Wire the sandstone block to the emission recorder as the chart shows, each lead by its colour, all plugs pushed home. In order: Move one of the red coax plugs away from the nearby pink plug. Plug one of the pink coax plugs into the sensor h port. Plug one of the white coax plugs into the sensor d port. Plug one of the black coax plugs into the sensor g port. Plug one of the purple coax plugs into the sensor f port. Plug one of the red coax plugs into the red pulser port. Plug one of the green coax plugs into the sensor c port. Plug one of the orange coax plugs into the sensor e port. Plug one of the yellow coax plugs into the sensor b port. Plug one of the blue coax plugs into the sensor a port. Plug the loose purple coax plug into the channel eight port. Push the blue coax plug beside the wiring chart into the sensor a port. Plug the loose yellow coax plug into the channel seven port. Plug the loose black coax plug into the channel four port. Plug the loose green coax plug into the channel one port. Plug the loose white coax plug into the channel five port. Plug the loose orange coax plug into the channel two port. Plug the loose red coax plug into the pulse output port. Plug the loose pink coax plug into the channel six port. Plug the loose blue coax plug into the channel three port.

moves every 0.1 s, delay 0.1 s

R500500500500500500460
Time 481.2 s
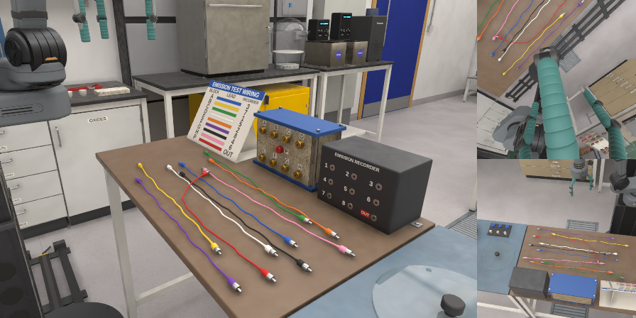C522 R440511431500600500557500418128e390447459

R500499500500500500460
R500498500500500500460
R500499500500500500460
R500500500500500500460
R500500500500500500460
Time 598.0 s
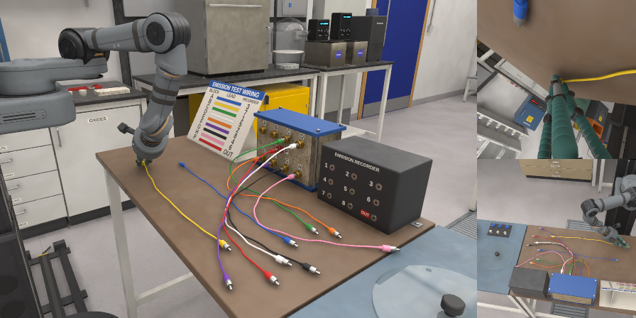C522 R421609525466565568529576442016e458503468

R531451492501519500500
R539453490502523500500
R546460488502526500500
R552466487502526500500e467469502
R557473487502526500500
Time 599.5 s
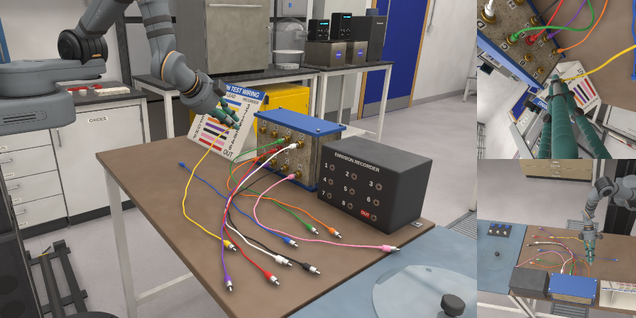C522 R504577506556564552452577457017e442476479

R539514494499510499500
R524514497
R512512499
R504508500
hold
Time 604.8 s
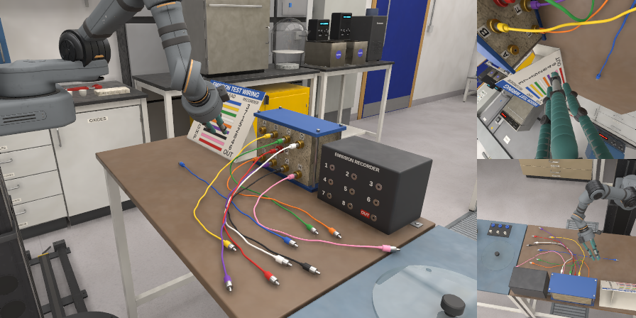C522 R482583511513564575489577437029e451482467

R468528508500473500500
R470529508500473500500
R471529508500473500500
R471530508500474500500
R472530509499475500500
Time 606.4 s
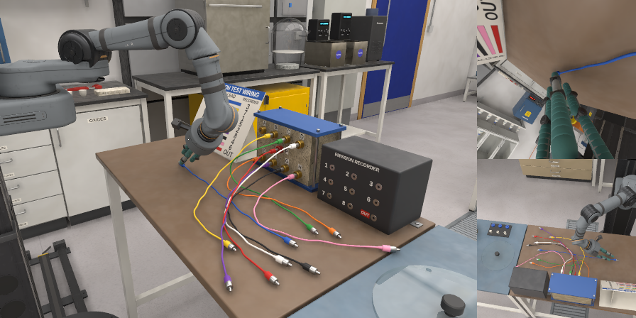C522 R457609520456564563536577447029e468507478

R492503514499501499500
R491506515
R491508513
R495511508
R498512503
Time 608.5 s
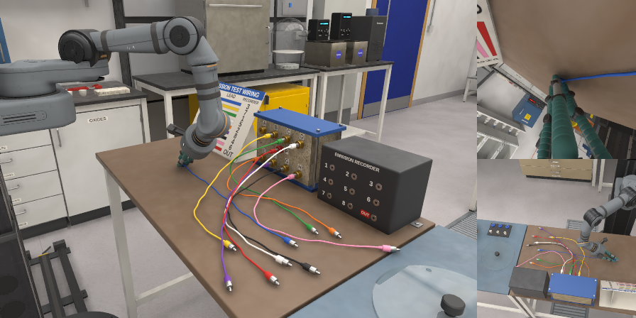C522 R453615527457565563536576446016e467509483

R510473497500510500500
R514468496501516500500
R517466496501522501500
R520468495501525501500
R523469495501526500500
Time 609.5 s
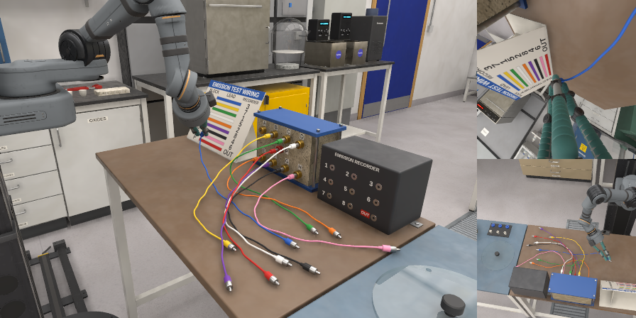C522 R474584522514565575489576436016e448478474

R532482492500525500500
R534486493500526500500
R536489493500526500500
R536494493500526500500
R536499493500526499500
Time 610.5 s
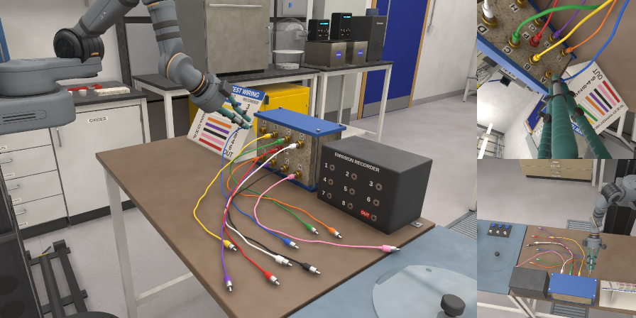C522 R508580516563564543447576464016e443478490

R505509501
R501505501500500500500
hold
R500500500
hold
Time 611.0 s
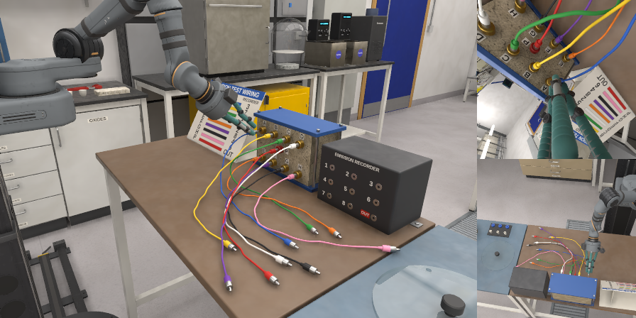C522 R510584516564564543447577464016e445480491

hold
hold
hold
R502500502
R505500504
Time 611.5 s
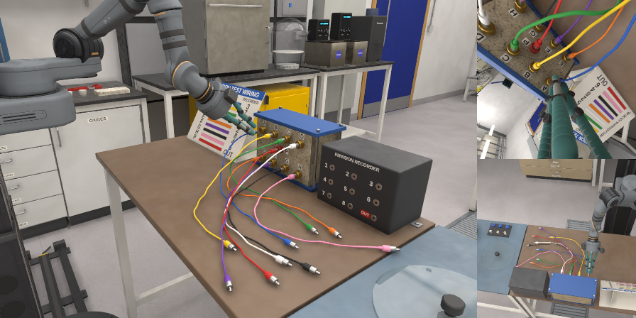C522 R511583516564564543447577464016e445480491

R506499505
R506499504500501500500
R507499504
R509499506
R511499507
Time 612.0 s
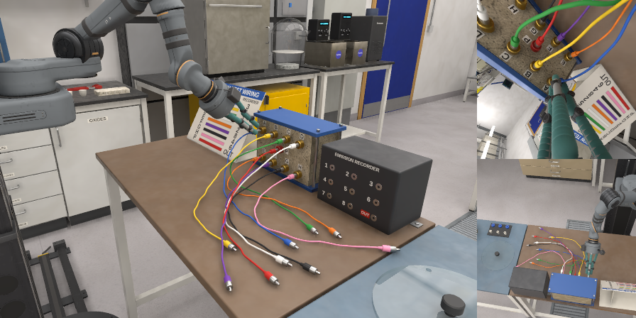C522 R513583518564565542446576464016e446481493

R513500508
R512500508
R509499506
R505499503
R501499500
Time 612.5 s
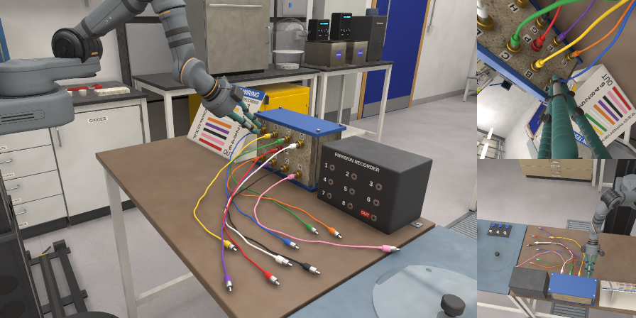C522 R514583519563566542445575464016e446480494

R500499499
hold
hold
hold
hold
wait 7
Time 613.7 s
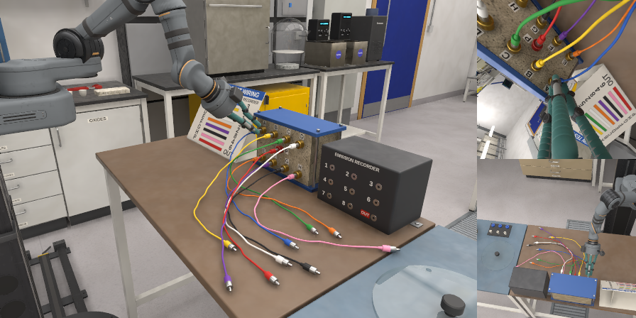C522 R514583519564564542446576464016e446481493

hold
hold
hold
hold
hold
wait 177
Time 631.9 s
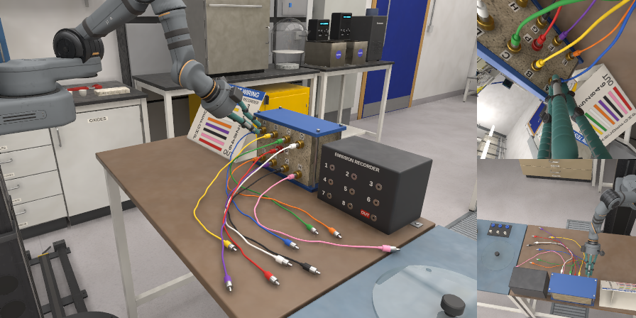C522 R514583519564564542446577464016e446481493

hold
hold
hold
hold
hold
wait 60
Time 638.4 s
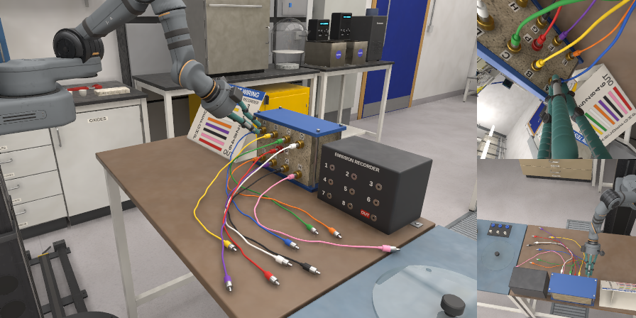C522 R514583519564564542446577464016e446481493

hold
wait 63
R500499499500500500514
R499498499500500500512
R495494497
R489488494
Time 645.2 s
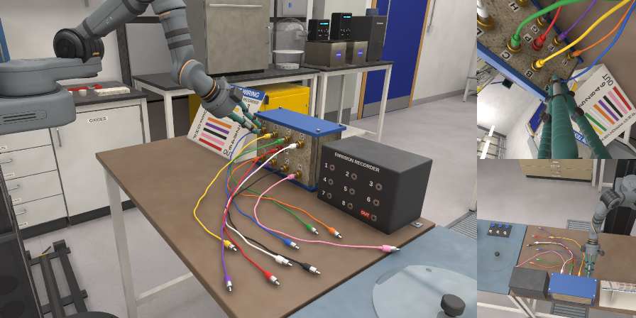C522 R514583519563565542446576464016e445480493

R475480489499500502500
R459472486496500506500
R448469490492500513500
R452480501489499519500
R467490505489499518500
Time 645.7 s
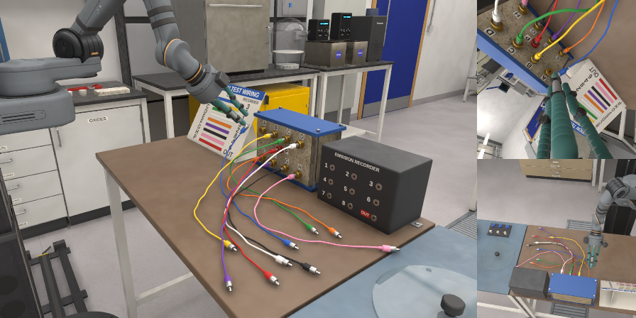C522 R495570515552578535435563457029e430461496

R480495502491500514500
R482496499493500511500
R482495498494500509500
R486496500496500507500
R490497501
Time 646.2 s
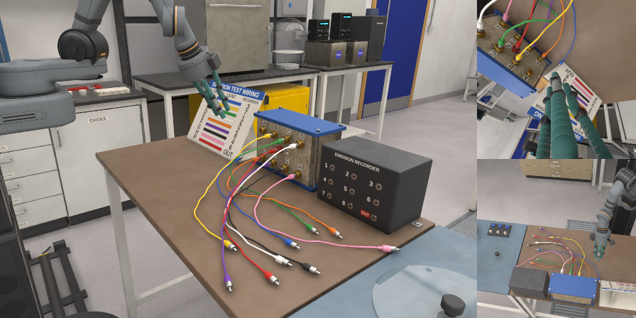C522 R486567515538590524425545451029e424453497

R493499500
R496500500500500501500
hold
hold
hold
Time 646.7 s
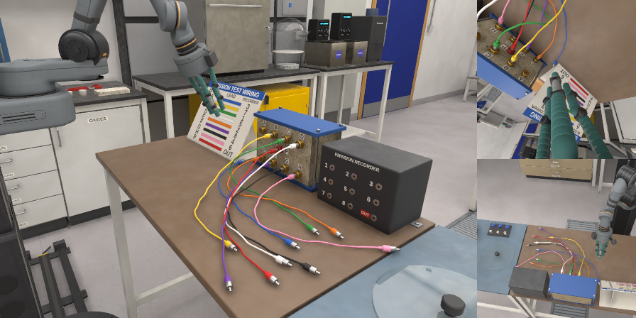C522 R484567515535591523424542450029e423453497

hold
hold
B500498500
B500493500
B500485500
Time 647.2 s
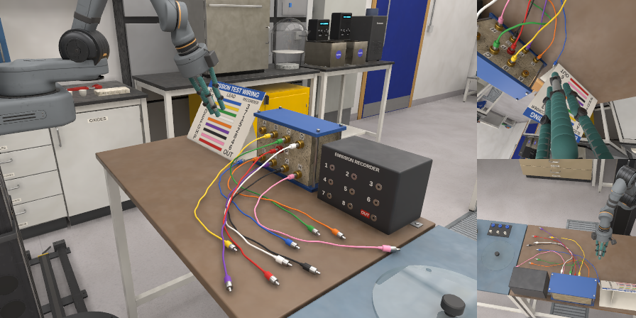C522 R484567515535591523424542450029e423453496

B500478500
B500472500
B500466500
B500460500
B500455500
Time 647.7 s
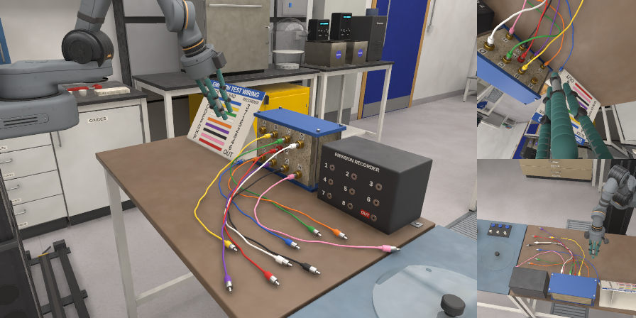C522 R492567503535591523424542450029e432453483

B500450500
B501445500
B501441500
B500437500
B500434500
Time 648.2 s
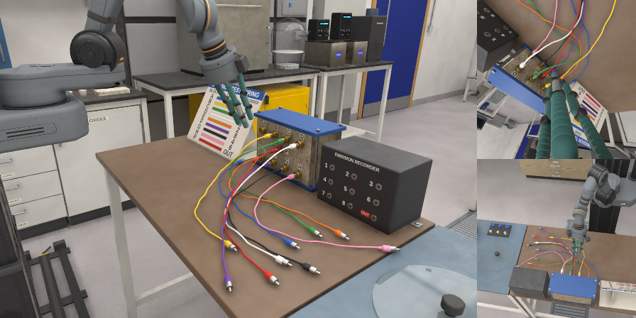C522 R509567480535591523424542450028e450453458

B500432501
B500429501
B500427500
B500426500
B500426500
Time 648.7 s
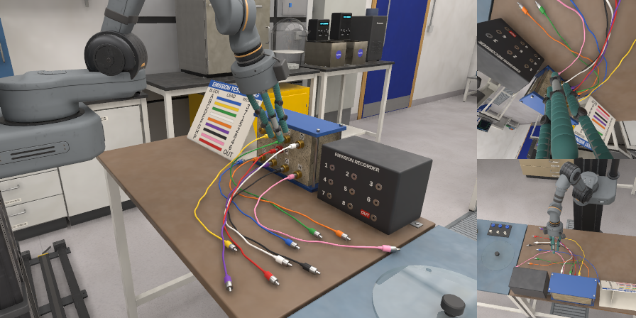C522 R531567449535591523424542450028e472453427

B500427500
B500427500
B500429500
B500431500
B500434500
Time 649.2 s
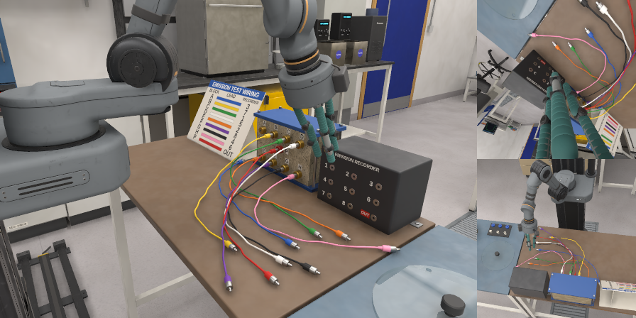C522 R553567416535591523424542450029e494453395

B500437500
B500440500
B500445500
B500450500
B500454500
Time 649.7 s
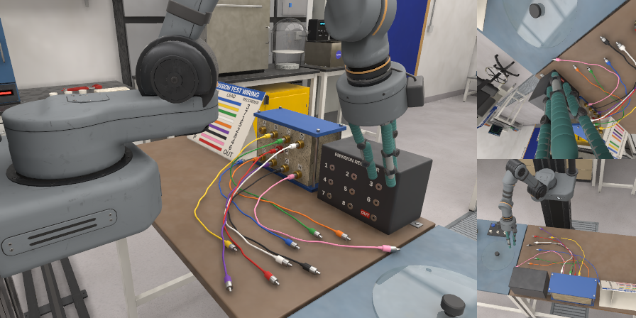C522 R572567390535591523424542450028e512453369

B500460500
B500466500
B500472500
B500478501
B500484500
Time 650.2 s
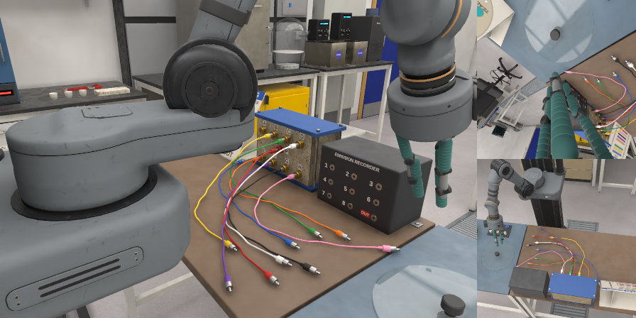C522 R583567373535591523424542450028e522453355

B500491500
hold
hold
hold
R500500502500499500500
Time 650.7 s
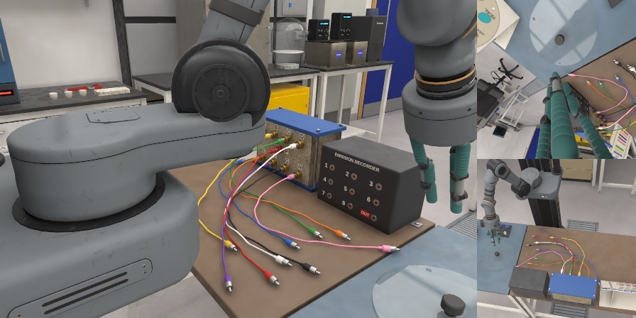C522 R584567372535591523424542450029e523453353

R500501506501497501500
R498503515501494502500
R495505526501490502500
R491506535502487503500
R487507542503483505500
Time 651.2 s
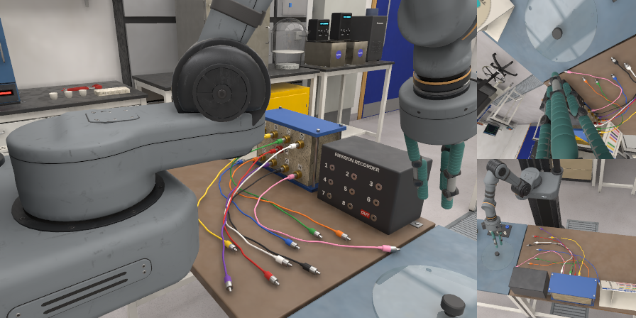C522 R583569380530591528429541442029e526454356

R481509547503480506500
R473511551502477507500e515509517
R464512553501474508500e515510520
R456513551501471510500e514513525
R447515548500469511500e512515531
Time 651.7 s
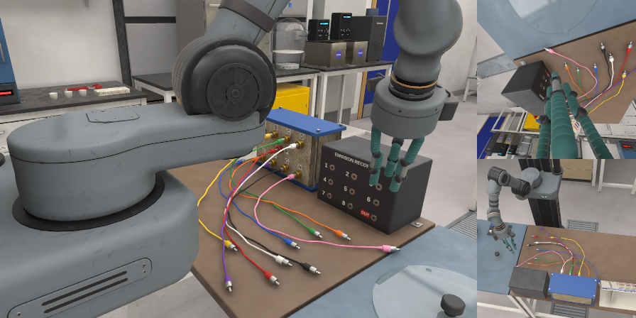C522 R568575406503593537454534418028e534460368

R440516543497468512500e508517535
R434517534495467512500e504519538
R431518522493466512500e499521540
R430518511491466511500e493522542
R433517501489466510500e487524543
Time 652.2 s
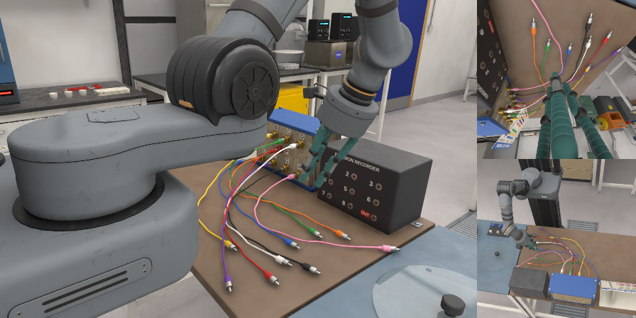C522 R534584424464592517505520402029e534470389

R438517492487466508500e480525542
R445516484485467506500e475527541
R453514478484469504500e471527538
R461513475484470502500e467528532
R469511474484471499500e462526527
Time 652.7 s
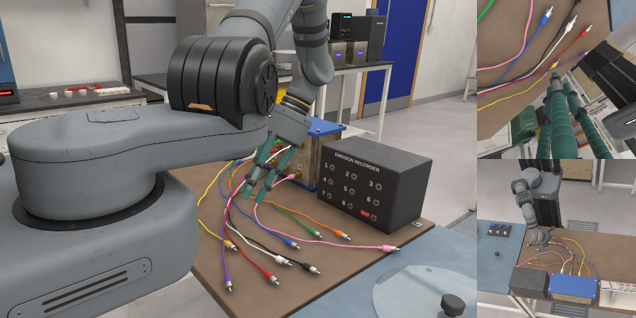C522 R504592416459585467561498420029e519484410

R477509475485473497500e461524524
R483508478486475495500e460523518
R488507480488478494500e463524513
R492505483489480493500e464522510
R495504486491483493500e468518507
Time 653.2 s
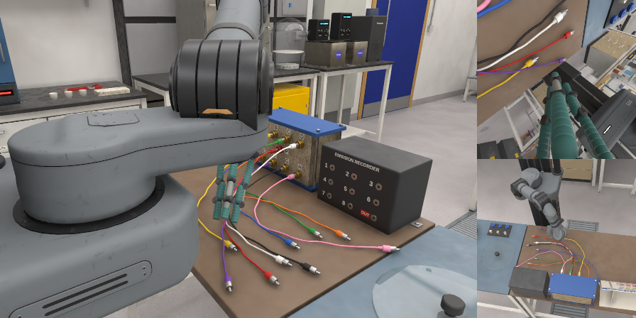C522 R494597404489573433588476460029e499497419

R496504490493485494500e472516504
R497502493494488495500e478514500
R498502494496490495500e481512499
R500502496497493496500e486508501
R500501497e494504501
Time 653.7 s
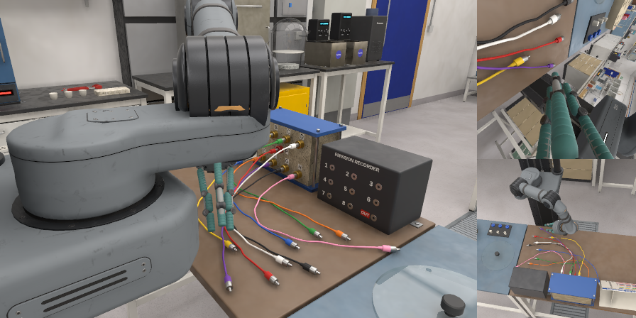C522 R493598399515565425592463485028e487504420

R500500500499499500500e499501498
hold
hold
hold
R500504496
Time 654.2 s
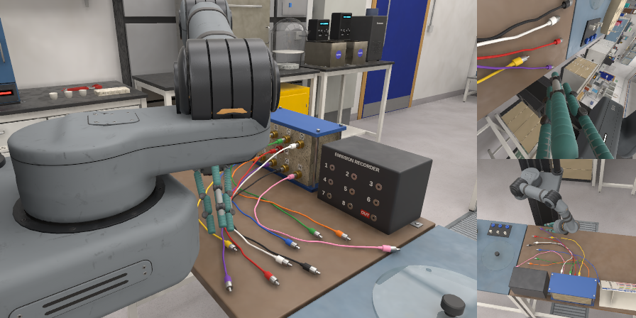C522 R493598399516564425592462487029e487504419

R502508491
R504513483500501500500
R505517477501502500500
R506520474
R506522476501501500500
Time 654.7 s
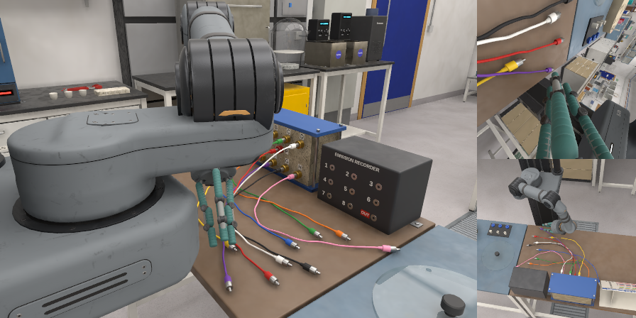C522 R495606390515564425591462486029e488507416

R504522482500501500500
R502520490500501500500
R501515496
R501510499501500500472
R500506500
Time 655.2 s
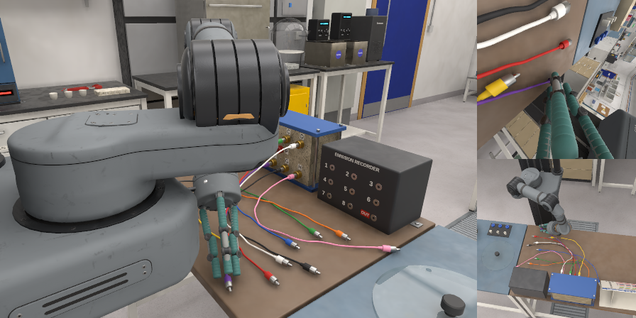C522 R496615384515564425591461485028e489514415

hold
R500501500500500500500
hold
hold
hold
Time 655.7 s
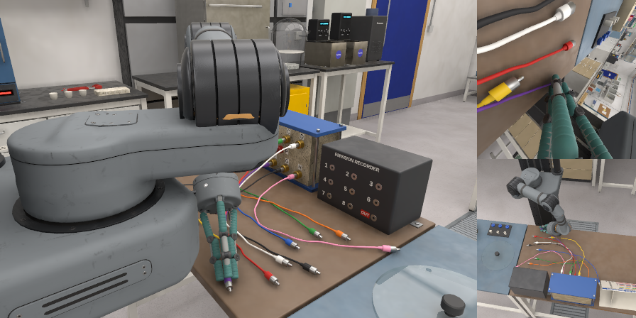C522 R496616384515564425591461485017e489515415

hold
R501495500
R503488501500499500500
R506477504500495500500
R509468507500489500500
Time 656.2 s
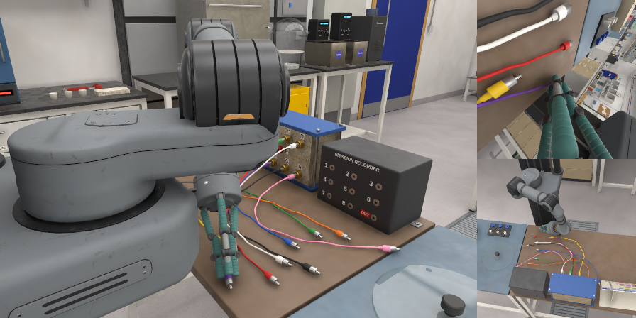C522 R497612385516565425591462486016e489510414

R511464511499482500500
R514463514499477499500
R519466518499475499500
R523470520499474499500
R527475521498474499500e488482491
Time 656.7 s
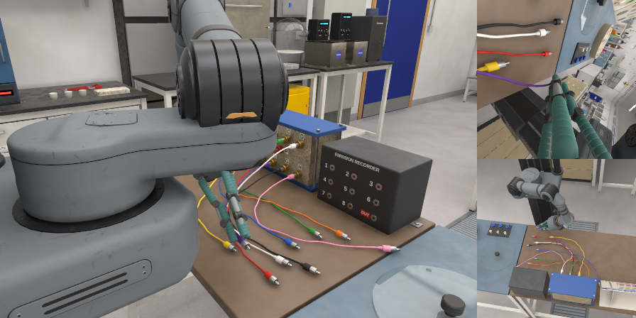C522 R505594392541566436591462519016e482493410

R528480523499473499500e492486489
R531486524500473499500
R534490525500474499500
R535495526500474499500
R535499527500473499500
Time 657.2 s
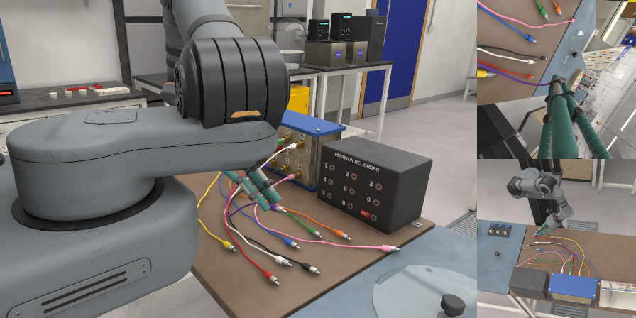C522 R521585405566565462571462559016e482486404

R534503527500473499500
R533506527500474499500
R532510527500474500500
R531513527501473500500
R531516525501473500500
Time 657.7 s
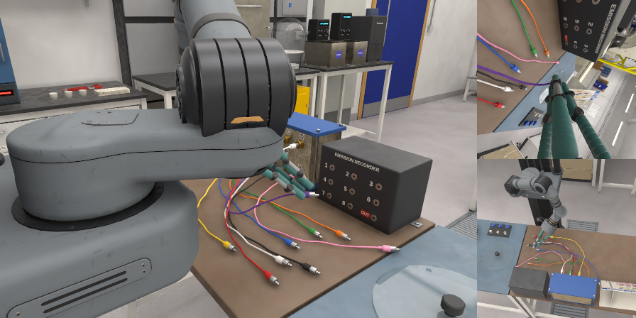C522 R541589421577564501531462587016e489487399

R530519523500474500500
R529522523500474500500
R528523524501473500500e533520479
R527526521501476501500e535525478
R525527518501480501500
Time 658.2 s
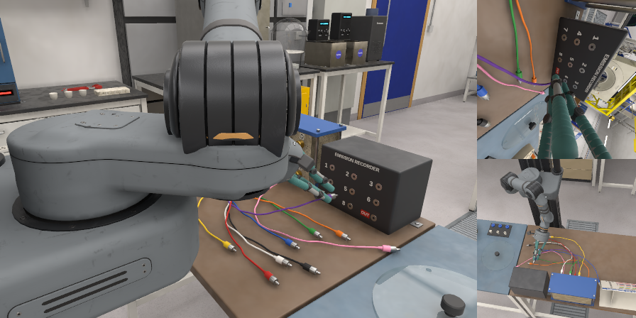C522 R555599432570564532493462592016e504496391

R520525515501487501500
R515522511500493501500
R509516507500497500500
R505511503
R502506500
